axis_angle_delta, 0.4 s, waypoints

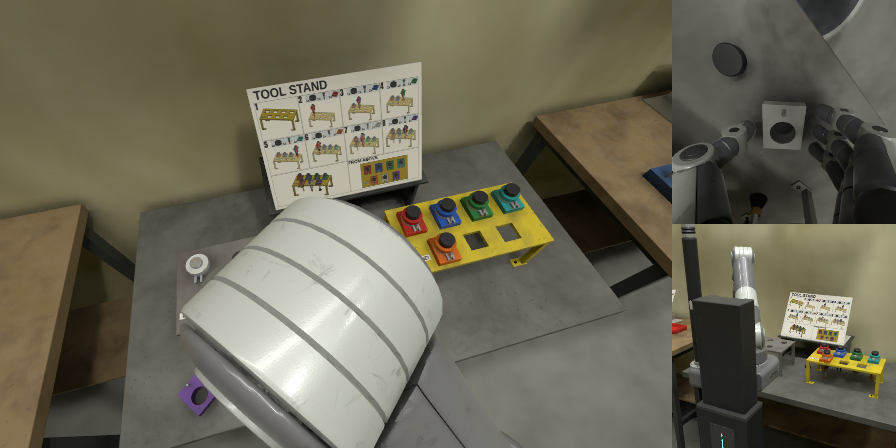R 392 269 41, 2 1 -100, -67 74 -1, 75, tips 0 -51 175, 30 48 178, 0 48 178, -30 48 178. Base. Camera 222 151 839, 52 -14 -84, -27 -96 0

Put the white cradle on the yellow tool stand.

position: 0.0 0.0 -0.9; rotation: 0.12 -0.99 0.00 0.5; gripper: 7.6; thumb: 0.0 0.0 0.0; index: 0.0 0.1 0.0; middle: 0.0 0.1 0.0; ring: 0.0 0.1 0.0
base: 0.0 0.0 0.0
